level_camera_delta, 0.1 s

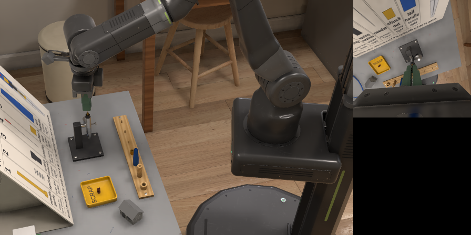R -183 1033 1131, 0 100 0, 1 0 100, 2. Camera 1991, 3 69 73, 100 -5 0

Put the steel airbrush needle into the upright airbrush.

R500500500500500500518
